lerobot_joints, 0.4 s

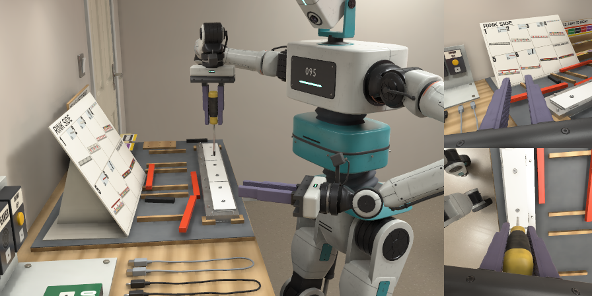R joints 96 58 -72 127 -73 106 15, 335 -229 179, 0 0 -100, 83 -55 0, 29. L joints -2 82 -34 119 -135 -27 17, 466 213 130, 69 -72 0, -72 -69 0, 24. Torso joints 400. Base. Camera 972 1128 531, -42 -86 -28, -90 44 -1
{"right_j1.pos": 95.8, "right_j2.pos": 58.2, "right_j3.pos": -71.9, "right_j4.pos": 127.2, "right_j5.pos": -73.2, "right_j6.pos": 106.4, "right_j7.pos": 15.5, "right_grip.pos": 22, "left_j1.pos": -1.6, "left_j2.pos": 82.2, "left_j3.pos": -34.0, "left_j4.pos": 119.2, "left_j5.pos": -135.0, "left_j6.pos": -27.0, "left_j7.pos": 16.6, "left_grip.pos": 19, "t1.pos": 400.3, "forward.pos": 0.0, "left.pos": 0.0, "turn_left.pos": 0.0}

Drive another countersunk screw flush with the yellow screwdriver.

{"right_j1.pos": 97.3, "right_j2.pos": 56.6, "right_j3.pos": -73.2, "right_j4.pos": 126.3, "right_j5.pos": -72.6, "right_j6.pos": 105.6, "right_j7.pos": 4.4, "right_grip.pos": 15, "left_j1.pos": -1.7, "left_j2.pos": 82.3, "left_j3.pos": -33.9, "left_j4.pos": 119.3, "left_j5.pos": -134.8, "left_j6.pos": -27.0, "left_j7.pos": 16.6, "left_grip.pos": 19, "t1.pos": 399.3, "forward.pos": 0.0, "left.pos": 0.1, "turn_left.pos": 0.0}
